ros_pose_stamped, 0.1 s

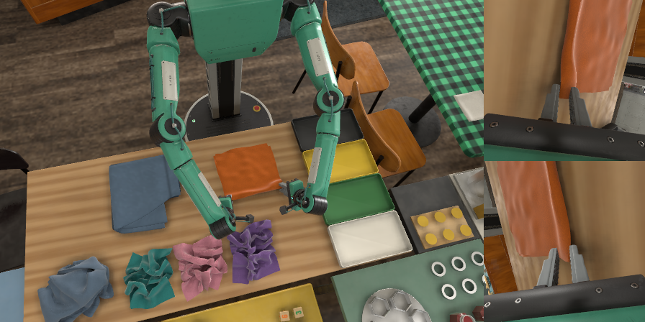R 649 -149 27, -63 27 -73, 75 -1 -66, 17. L 649 74 30, -64 -25 -73, -75 0 66, 16. Base. Camera 1034 -239 1293, -39 13 -91, 25 97 3
right_pose: {position: {x: 0.6490, y: -0.1490, z: 0.0271}, orientation: {x: -0.692, y: -0.620, z: 0.159, w: 0.334}}
right_gripper: {position: 0.0166}
left_pose: {position: {x: 0.6490, y: 0.0738, z: 0.0299}, orientation: {x: 0.687, y: -0.625, z: -0.163, w: 0.333}}
left_gripper: {position: 0.0155}
base: {forward: 0.0000, left: 0.0000, turn_left: 0.000}

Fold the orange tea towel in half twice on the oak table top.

right_pose: {position: {x: 0.6621, y: -0.1493, z: 0.0307}, orientation: {x: -0.695, y: -0.628, z: 0.140, w: 0.319}}
left_pose: {position: {x: 0.6629, y: 0.0733, z: 0.0340}, orientation: {x: 0.692, y: -0.634, z: -0.143, w: 0.315}}
base: {forward: -0.0001, left: 0.0000, turn_left: 0.000}
